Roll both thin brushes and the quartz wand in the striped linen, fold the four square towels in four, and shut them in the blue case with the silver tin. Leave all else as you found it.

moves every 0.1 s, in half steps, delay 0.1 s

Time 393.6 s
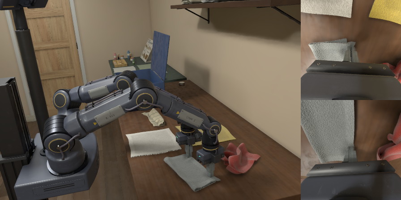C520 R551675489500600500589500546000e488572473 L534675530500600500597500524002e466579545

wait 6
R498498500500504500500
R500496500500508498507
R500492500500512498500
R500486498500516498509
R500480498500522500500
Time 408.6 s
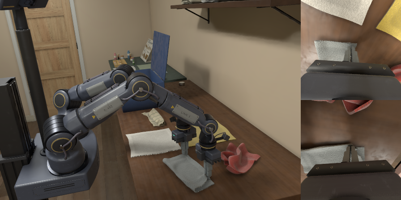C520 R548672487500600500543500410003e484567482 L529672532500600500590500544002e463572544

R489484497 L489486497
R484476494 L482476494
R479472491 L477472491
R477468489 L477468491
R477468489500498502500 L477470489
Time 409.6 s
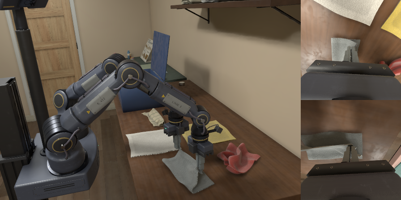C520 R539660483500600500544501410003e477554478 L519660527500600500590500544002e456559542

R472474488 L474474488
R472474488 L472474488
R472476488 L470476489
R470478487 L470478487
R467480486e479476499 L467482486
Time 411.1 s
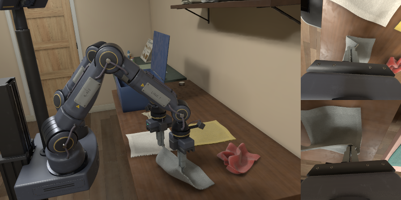C520 R520650474499600500544501410003e463537471 L501649518500600500590500544002e441543538

hold
R503498503 L505500505
R512500507 L512502507
R523502511498502499500 L521504511
R528504512 L528504512
R530506513 L531506515
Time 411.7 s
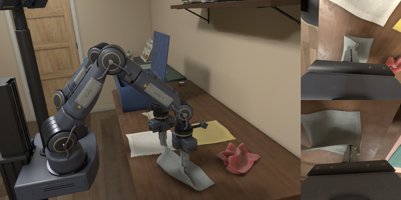C520 R524650475500600499544500410003e464539473 L505650519500600500590500543002e443545538

R530508513 L528510513
R528512513 L526514514
R526516514 L524518514
R524518514 L524520514
R524520513 L522520513
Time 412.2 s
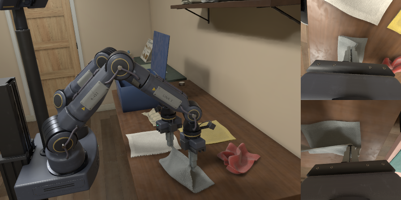C520 R532654478500600499544500410003e470545476 L512654523500600500590500544002e449551539

R522522513 L522520513
R522522513 L524522514
R522520515501500498500 L522522513
R522522513 L522524513
R521524511 L519524512
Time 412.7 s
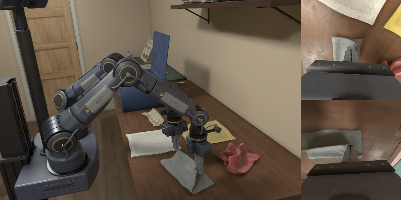C520 R539660481500600500544500410003e476552478 L519660526500600500590500544002e454557540

R519526512 L519526512
R518526512 L517526510
R515526511 L517526510
R515528509 L515528511
R512528507 L512528507
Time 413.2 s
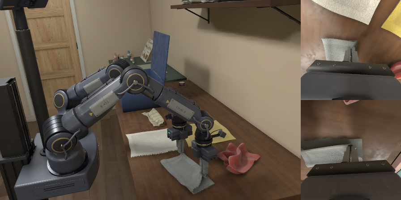C520 R544667484500600500544500410003e481560480 L524668528500600500590500544002e459565542

R507524504 L507524504
R503518503 L501518504
R499510502 L499508502
hold
hold
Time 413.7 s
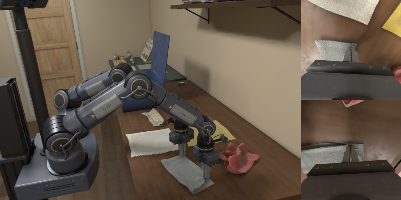C520 R546673485501600500544500410003e483565480 L526673529500600500590500544002e462570542

hold
R498496500500500500515 L498496500500500500515
R498494500500500500517 L498494500500500500518
R498492500 L498494500
R498492500500500500514 L498494500500500500517
R498492500 L498494500
R498494500 L498494500
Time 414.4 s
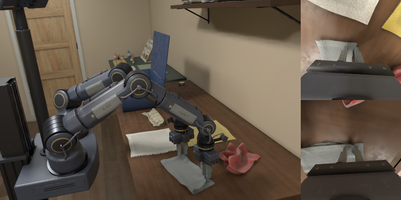C520 R546672485501600500544500410022e483564480 L526672529500600500590500544022e462570542

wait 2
L499498502
hold
L499496502
R496494501 L496484501
R496490501 L495470503500500498505
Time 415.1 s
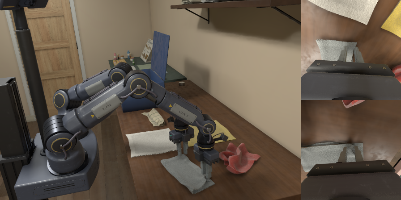C520 R546671485500600500544500410022e483564480 L526671529500600500590500544022e461569542

R496486501 L489454513
R496484501498500500504 L482448525500502500500
R498480499 L467454548500508500500
R498476499500500500503 L451464568500512500497e475440548
R493476496 L444472580500514500500e473442556
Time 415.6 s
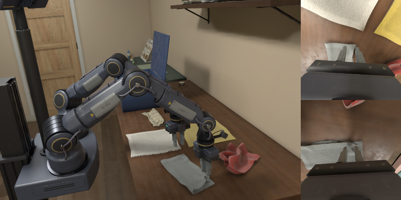C520 R546667484500600499544499410022e482562480 L521660536501600500592500540027e457559546

R490478494 L444476580500514500500e473448554
R489480490 L443478583502516500507e470452553
R489482488500500500503 L444478580502516501500
R486484487 L444478578500514502500
R486486487500500500506 L442480581500512500500
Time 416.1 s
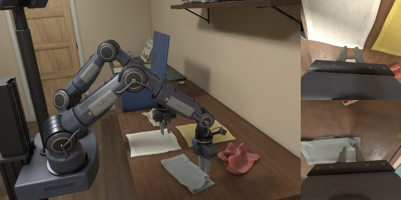C520 R543663482500600500544500410025e480558478 L507654558501600500596499527024e449544560

R484488486 L435486576500510500500
R483490484500500500504 L428494572
R485488483 L422500565500504502500
R486490485500500500503 L421502563
R486490485 L420504559500500500500
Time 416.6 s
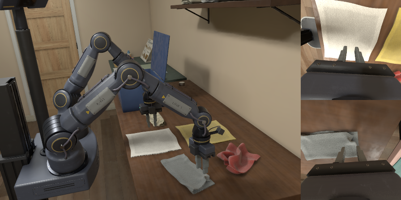C520 R540660478500600500544500410037e477554476 L490652577500600500598500520024e438535573

R485492483 L420506559
R486492485 L431504553
R488492486500500500503 L443502543
R492494492 L456502532
R492496494 L469502522
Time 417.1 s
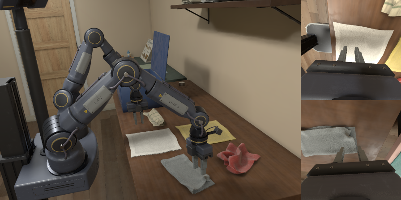C520 R537658474500600500544500410040e475551473 L472654590501600500598499521024e429530582

L485500512
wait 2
L498500499
R498498500500500500504
R496500507
R492502517
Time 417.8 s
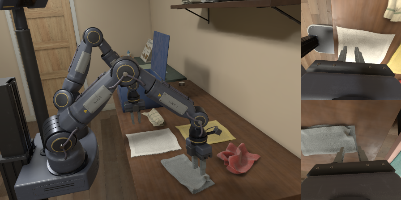C520 R536658474500600500544500410040e475550473 L469654593500600500598500521024e427530584

R488504528500502500500
R484506535500502500505
R480510544500504500500
R478512553500504500505e494502541
R477512557
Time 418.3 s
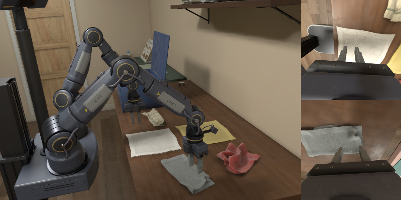C520 R534659482500600500542500409049e474550477 L469654593500600500598500521024e427530584

R477514555500502500503
R478522551
R480534544500502500500
R487538530
R492536517
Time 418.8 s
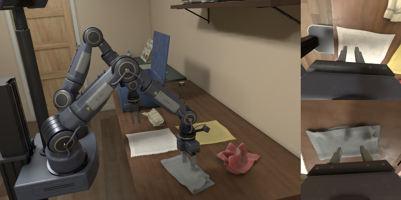C520 R528665496500600500540500408057e473551487 L469654593500600500598500521024e427530584

R496530507
R497522503
R498510500
hold
hold
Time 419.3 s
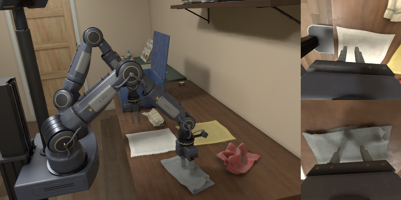C520 R528672498500600500540500408057e476556489 L469654593500600500598500521024e427530584

hold
hold
R498500499
R500500498
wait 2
R498498499
hold
R498500499
R498504500
R498506500
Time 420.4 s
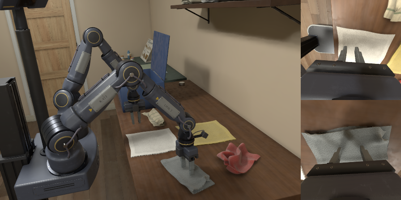C520 R528673498500600500540500408057e476556489 L469654593500600500598500521024e427530584

R500506500
R500506498
R498506499
R498506499500500500494
R498506499
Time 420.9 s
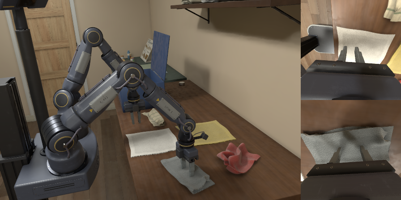C520 R528675498500600500540500408057e476557489 L469654593500600500598500521024e427530584

R498506499
hold
hold
hold
R498506499
hold
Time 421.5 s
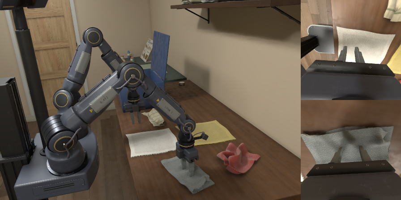C520 R528675498500600500540500408052e477557490 L469654593500600500598500521024e427530584

R498504499500500500494
hold
R498506499
hold
R496506499500500500494
hold
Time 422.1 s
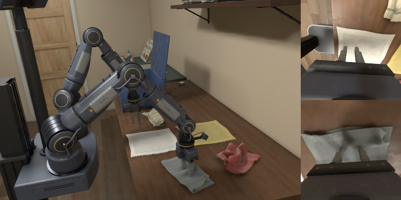C520 R528675498500600500540500408041e477557489 L469654593500600500598500521024e427530584

R496504499
hold
R496506499500500500493
hold
hold
hold
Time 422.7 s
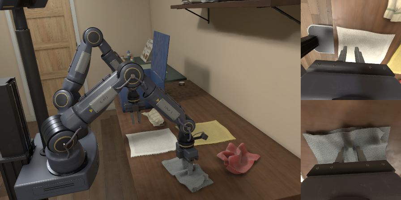C520 R528675498501600500540500408034e477557490 L469654593500600500598500521024e427530584

R498506499500500502494
hold
hold
hold
R496504499500500500494
hold
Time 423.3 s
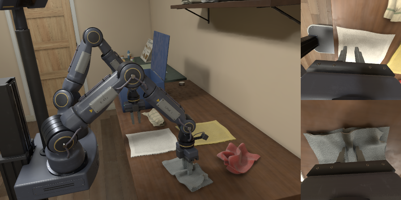C520 R528675498500600500540500408028e477557489 L469654593500600500598500521024e427530584

R496506499
hold
R496506499500500500494
hold
hold
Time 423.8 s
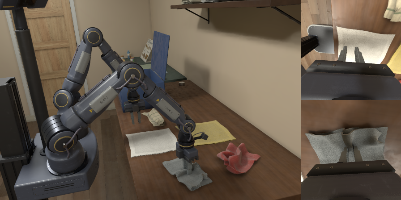C520 R528675498500600500540500408018e477557489 L469654593500600500598500521024e427530584

hold
R497506497500500502492
hold
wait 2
R496506499498500500494
hold
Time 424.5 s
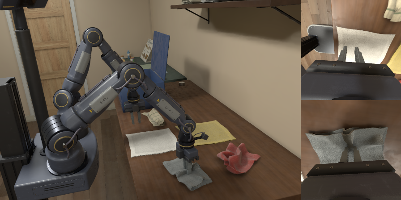C520 R528675498500600500540500408014e477557489 L469654593500600500598500521024e427530584

hold
hold
R495504497500502500495
hold
R498506499
hold
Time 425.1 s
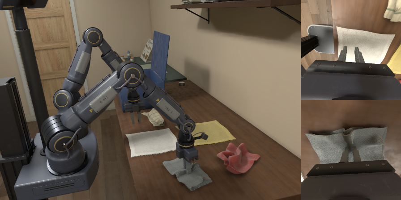C520 R528675498500600500539500408012e477557490 L469654593500600500598500521024e427530584

hold
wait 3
R498496499
R495492497
R495484497
R498474499500500500492
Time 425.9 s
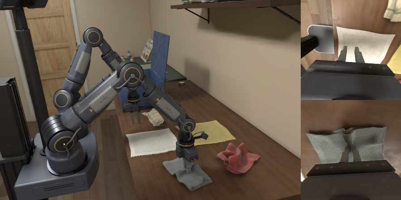C520 R528674498500600500539500408012e476557490 L469654593500600500598500521024e427530584

R498468500
R498468499
R498468499
R498468499502500501496
R498470499
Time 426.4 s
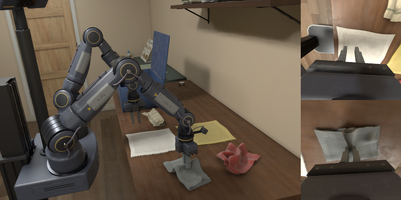C520 R527667498500600500539500408011e473552488 L469654593500600500598500521024e427530584

R498470499500500500496
R498474500
R498480500500500500500
hold
hold
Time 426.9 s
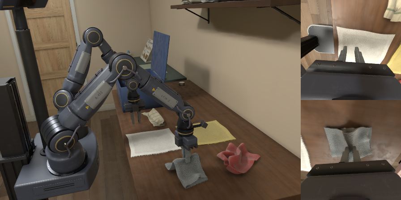C520 R527660498500600500540500408011e471548487 L469654593500600500598500521024e427530584

hold
R498498499
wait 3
R500492498
R501484496
R502476493
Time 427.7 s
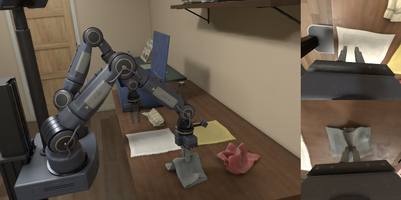C520 R527659498500600500540500408011e470548487 L469654593500600500598500521024e427530584

R502470491
R502466491
R502466491
R503468489
R505470486
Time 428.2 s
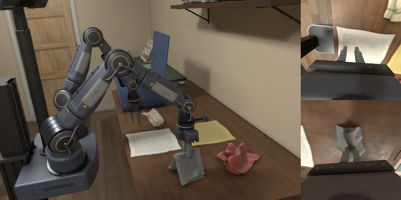C520 R528651496500600500540500408011e468544484 L469654593500600500598500521024e427530584

R506472482
R507474480
R508476475
R510480475
R507484480
